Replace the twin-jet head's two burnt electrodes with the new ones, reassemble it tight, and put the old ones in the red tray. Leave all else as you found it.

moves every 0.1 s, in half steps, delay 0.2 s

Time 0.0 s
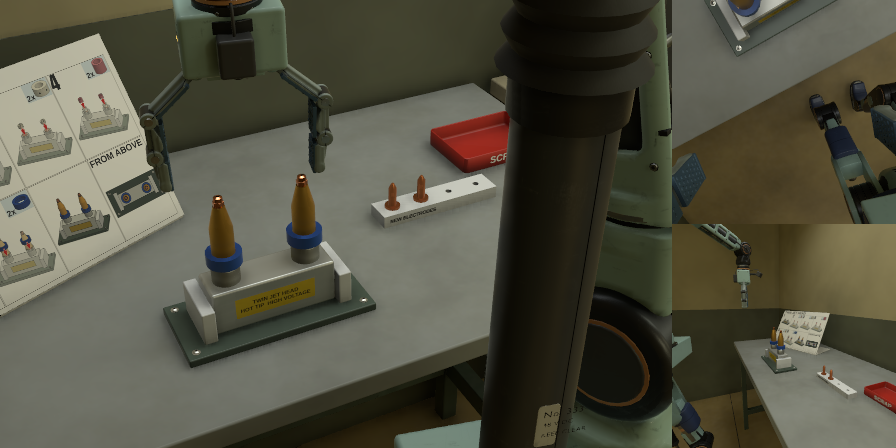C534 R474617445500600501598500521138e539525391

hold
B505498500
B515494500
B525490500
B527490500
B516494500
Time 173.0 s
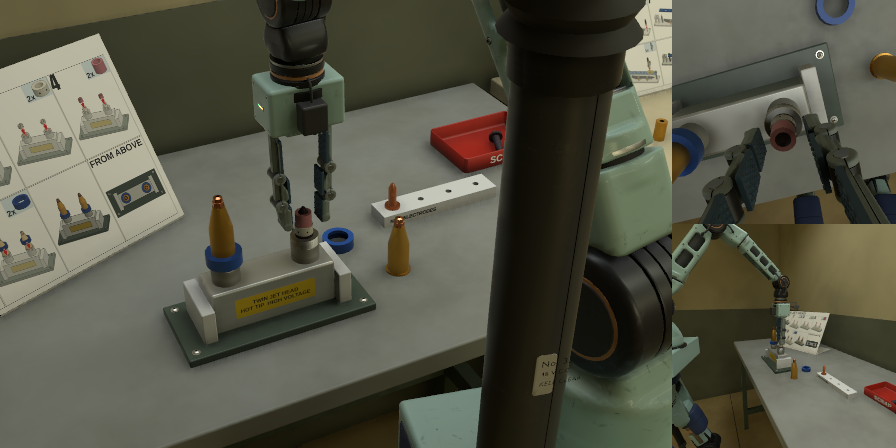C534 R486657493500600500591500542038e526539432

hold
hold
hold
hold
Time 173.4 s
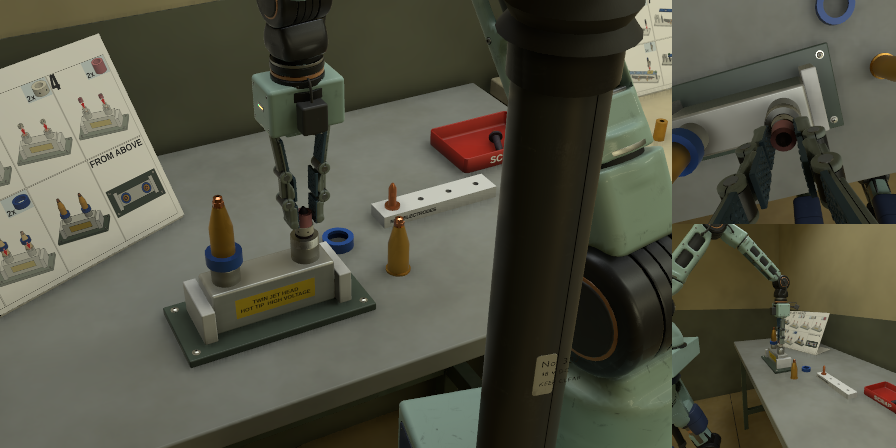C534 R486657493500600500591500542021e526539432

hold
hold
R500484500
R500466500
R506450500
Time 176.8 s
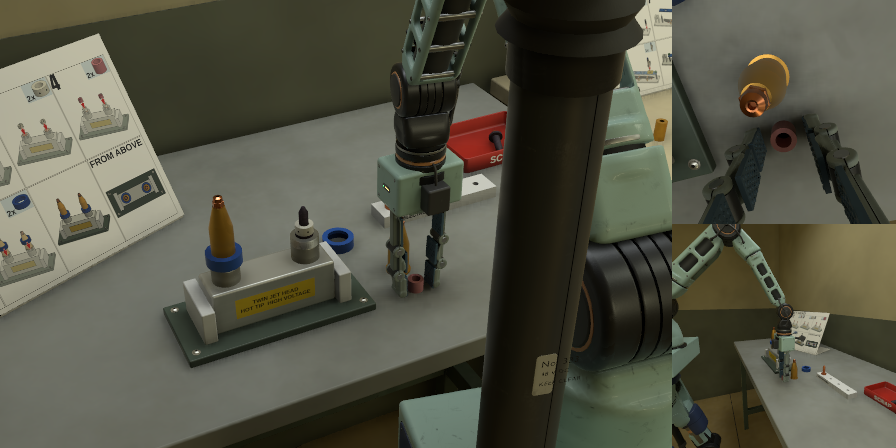C534 R524687499500600500591500542038e536547448

R488406498
R476398497
R462400496500500500497
R446408494
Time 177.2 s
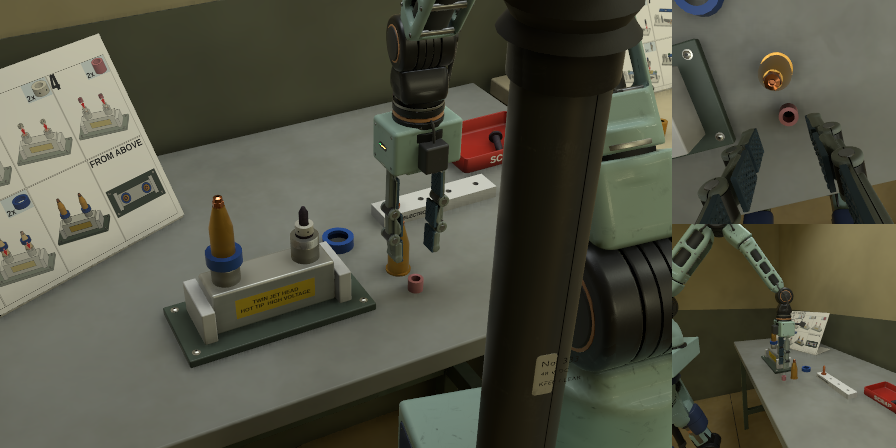C534 R521668498500600500591500542043e538538437

R434418491
R422432489
R410444488
R404466486
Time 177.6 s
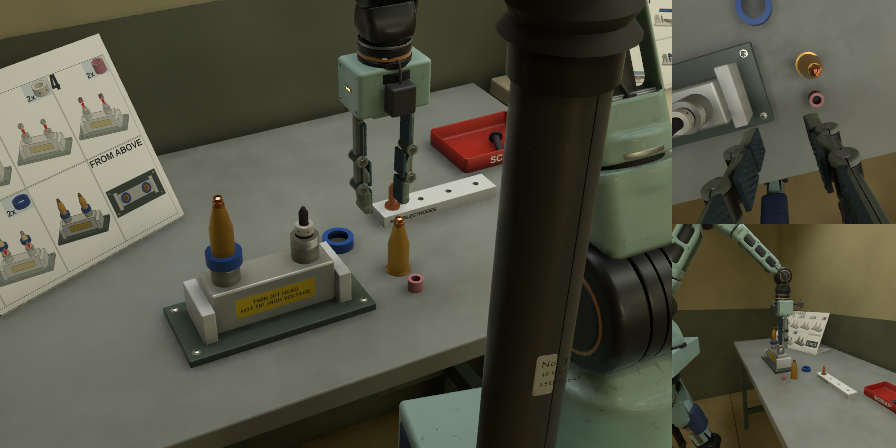C534 R507650496500600501591500542040e536533428

R404486486
R428510489
R458524494
R484520497
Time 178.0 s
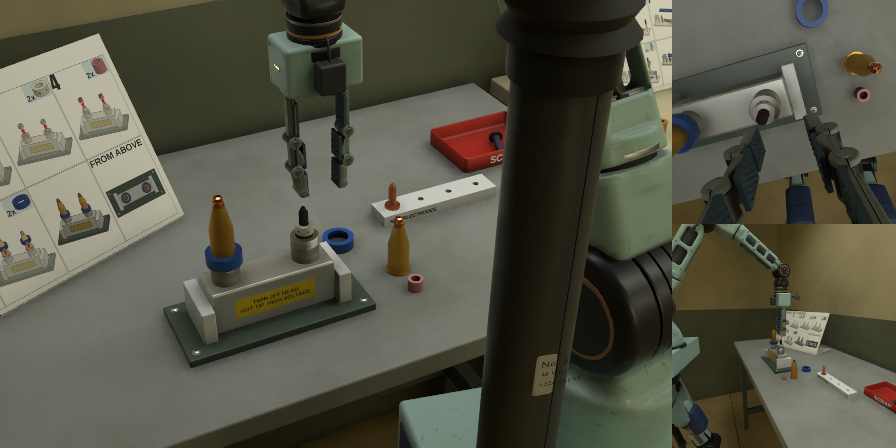C534 R488646493500600500591499542040e530535428

hold
R500502498
hold
R500500500
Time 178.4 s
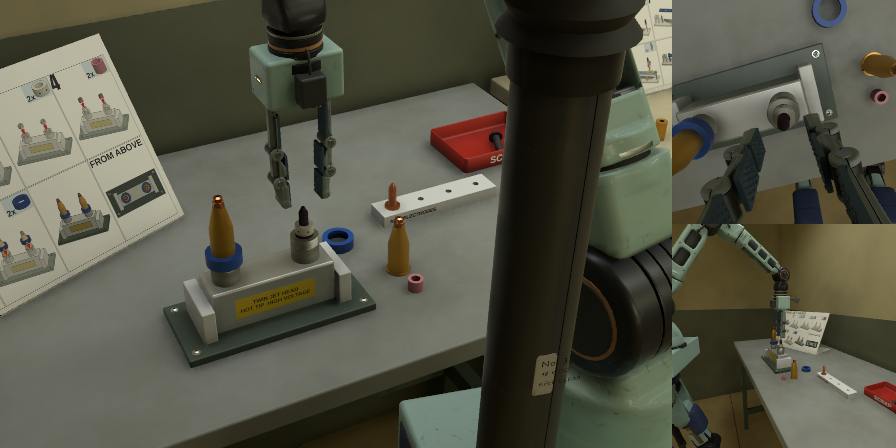C534 R486648493500600500591500542040e528536429

hold
R500508500
R500524500
R500540502
R502548502
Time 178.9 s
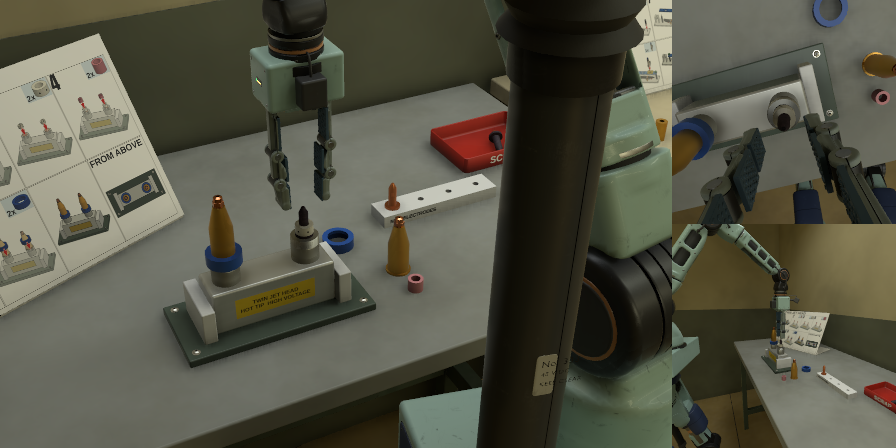C534 R486651493500600500591500542040e528537430

R502542500
R500530498
R500514500
R500506500
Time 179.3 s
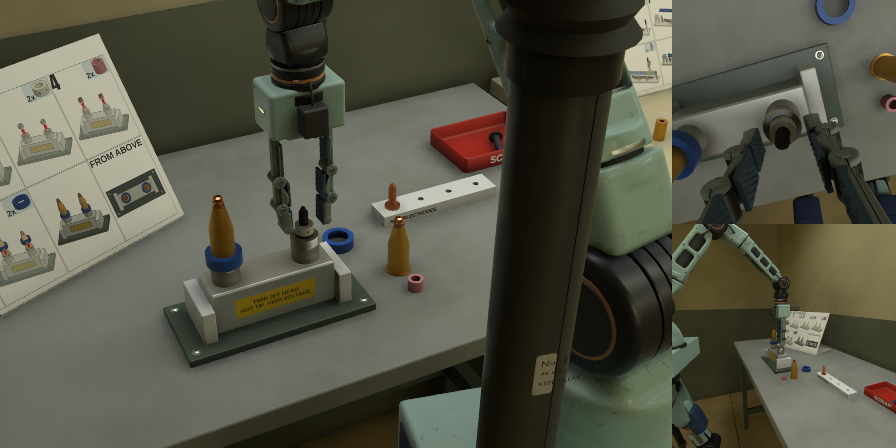C534 R487659493500600500591500542040e526540433

hold
hold
R500498500500500500474
hold
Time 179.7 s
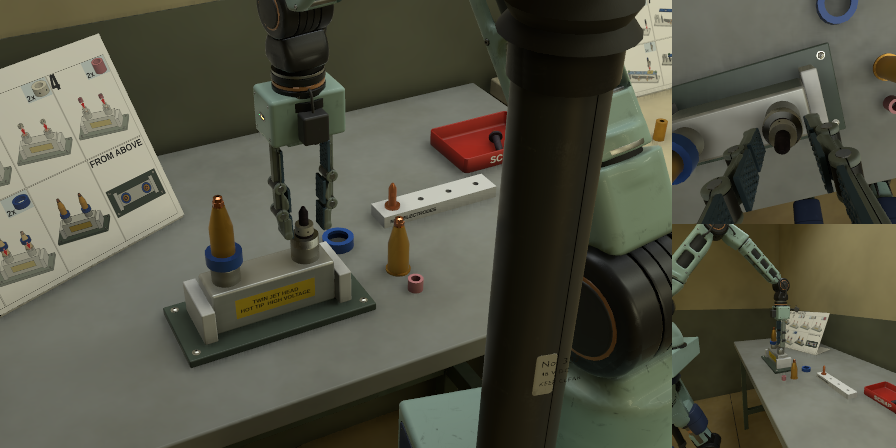C534 R487660493500600500591500542040e526540433

hold
hold
hold
hold
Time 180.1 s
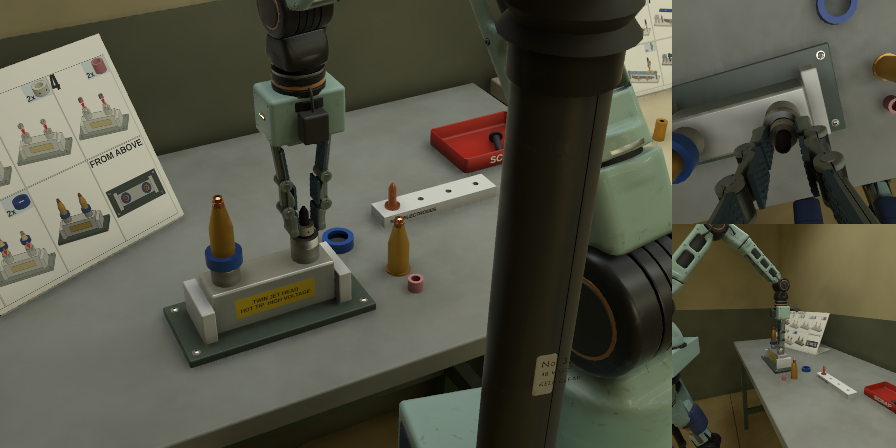C534 R487660493500600500591500542023e526540433

hold
hold
R500486500
R500470500
R500450500
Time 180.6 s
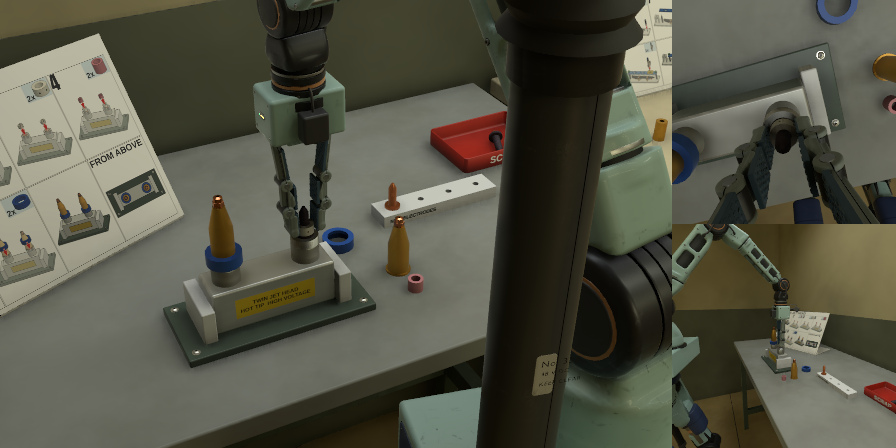C534 R486658493500600500591500542023e526539433

R502438504
R517446519
R537466536
R554490554e509508520
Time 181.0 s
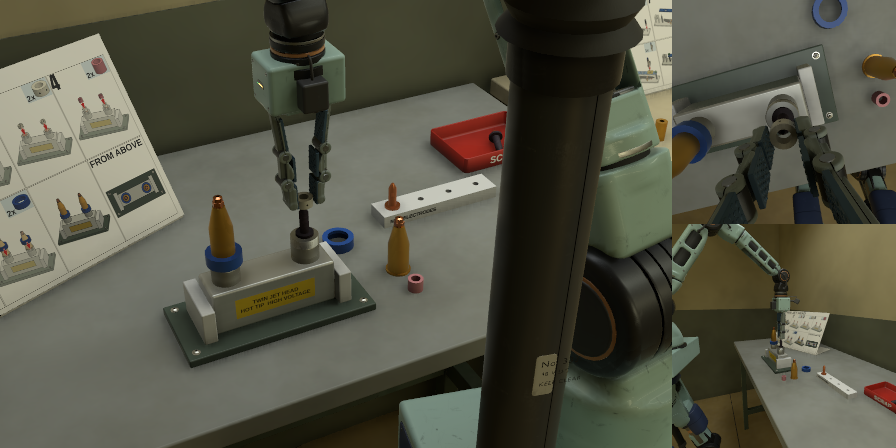C534 R488648495500600501591500542023e529536429

R565512567
R565534567
R563546563
R558560556
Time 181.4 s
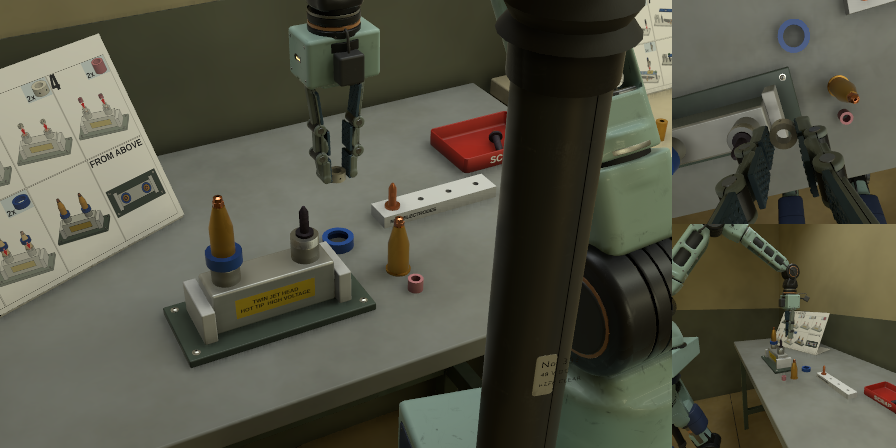C534 R501649508500600500591500542023e531540436

R552570552
R542582542
R535590533
R523592523
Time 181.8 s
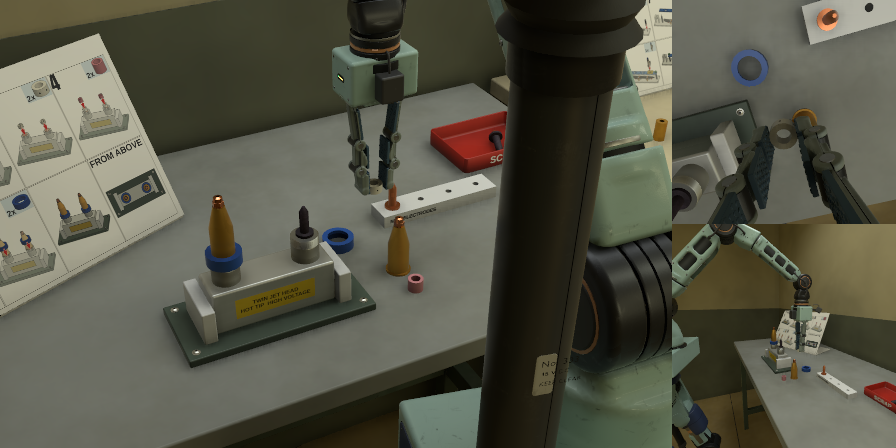C534 R512664519500600499591500542023e533548448

R513588515
R506568506
R502544502
R502518500
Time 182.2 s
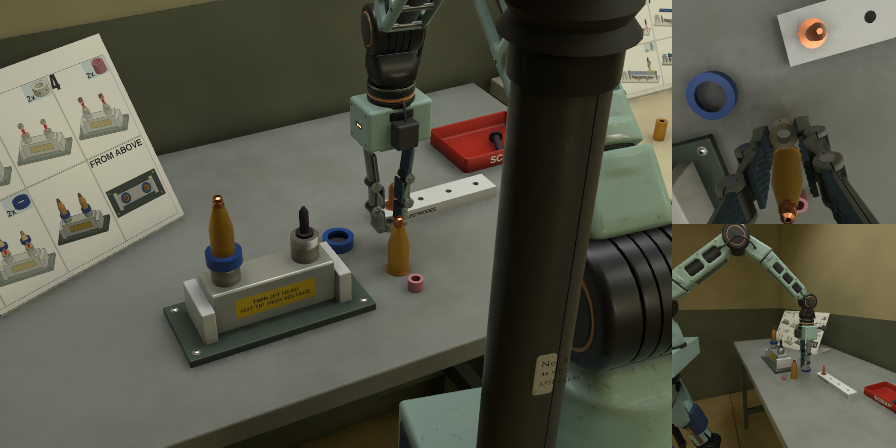C534 R516682522500600500591500542023e532557457

hold
hold
hold
R498510500
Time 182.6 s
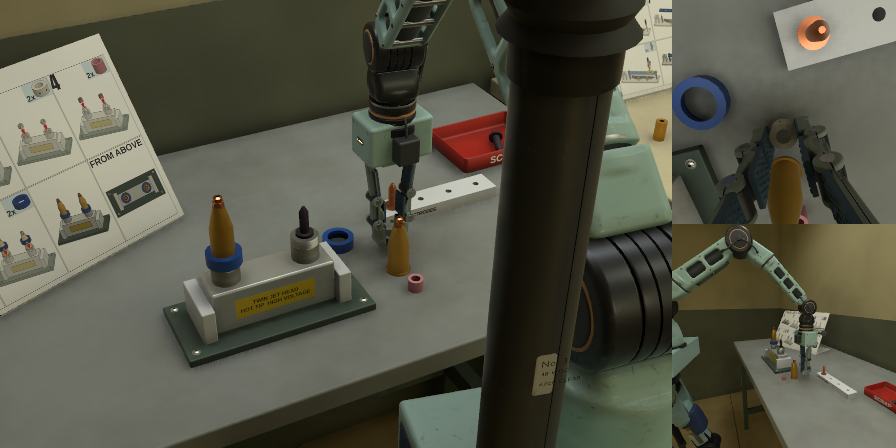C534 R516685522500600500591500542023e532558458

R500520500
R500522500
R500514500500500500517
R500506500
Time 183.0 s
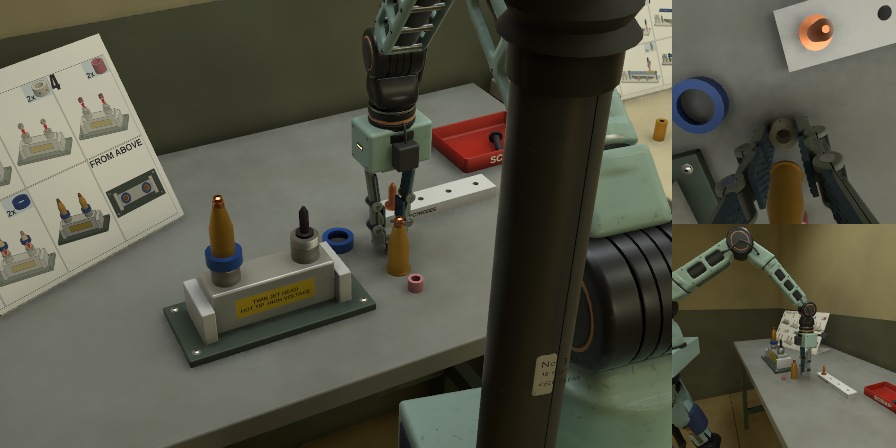C534 R516688523500600500591500542023e532560459

R500504500
hold
hold
hold
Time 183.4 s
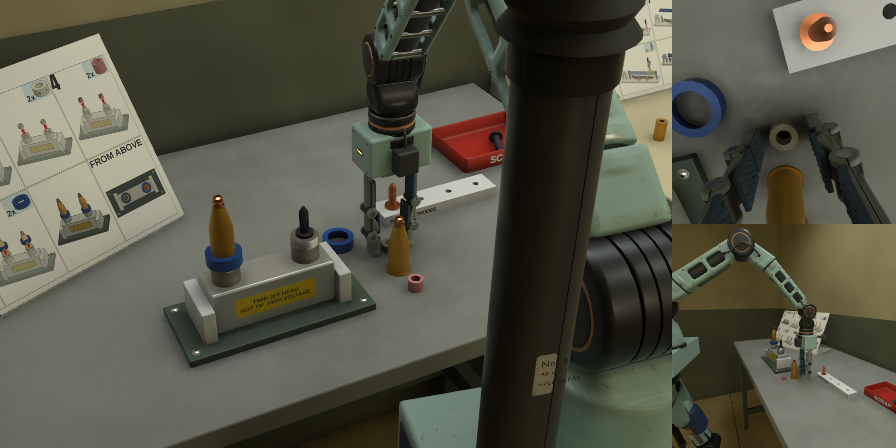C534 R516689523500600500591500542040e532561460

R500476500500500500490
R498448500
R494418494
R489404488
R477398479
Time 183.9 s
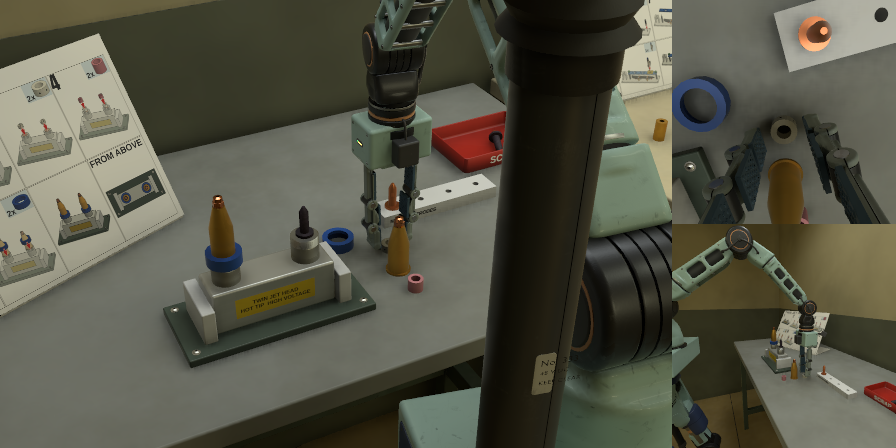C534 R516682522500600500591500542030e533555455

R467402469
R456410456
R448422448
R440434440
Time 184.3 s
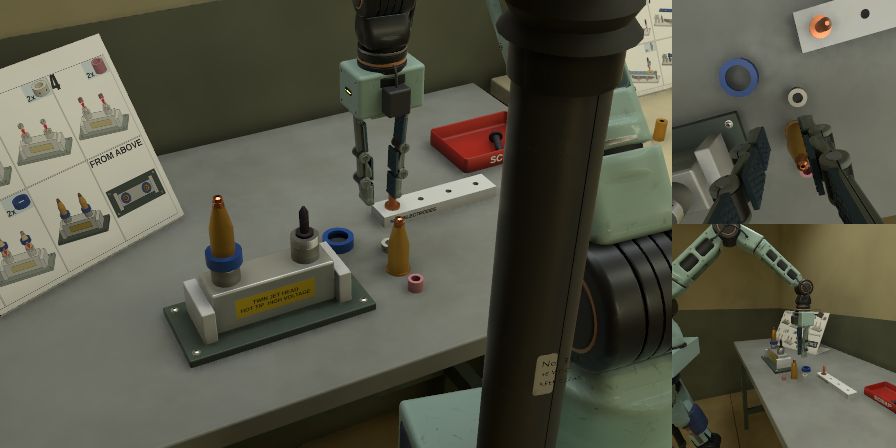C534 R510660517500600501591500542030e533544443

R433446435
R429466431
R431486431
R448508446
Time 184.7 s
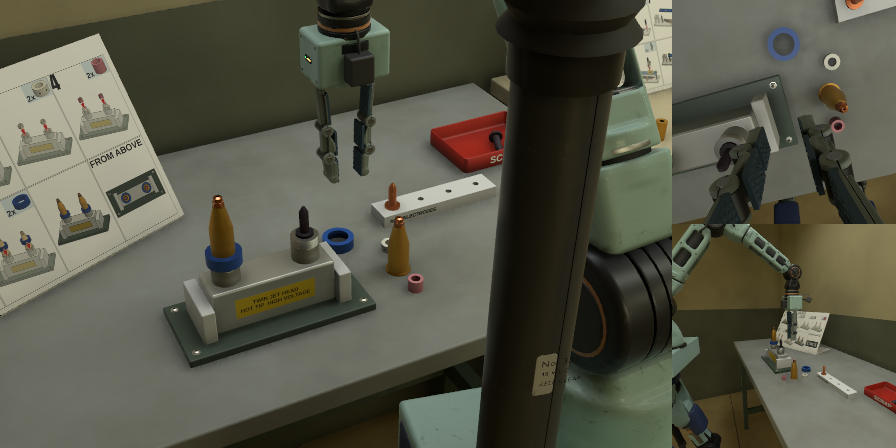C534 R496646503500600501591500542030e531537431

R467522467
R487520487
hold
hold
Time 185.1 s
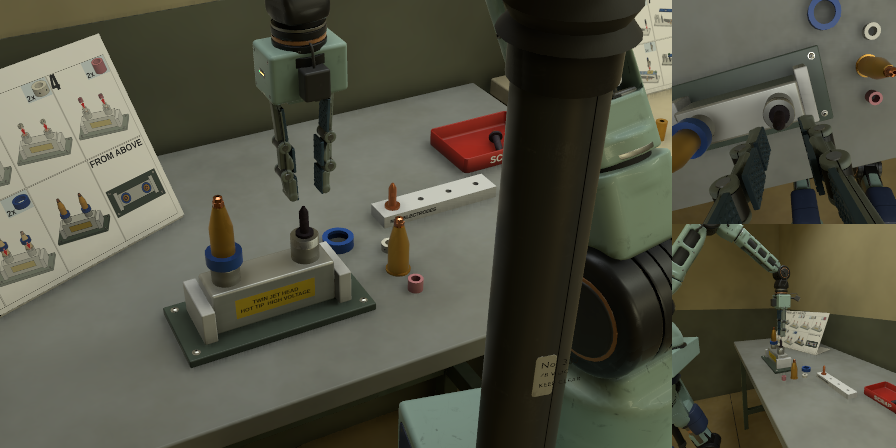C534 R487648493500600501591500542030e528536429

hold
R500516500
R500532500
R500544500
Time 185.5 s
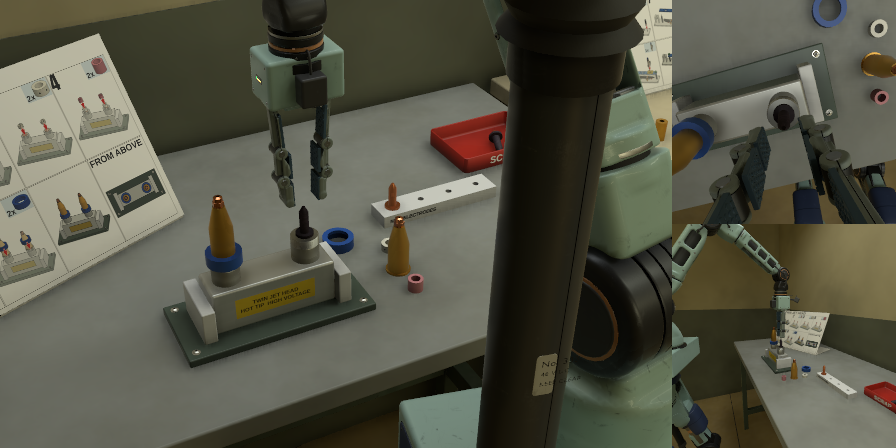C534 R486649493500600500591500542030e528537429

R502546500
R502536500
R500520502
R500508500
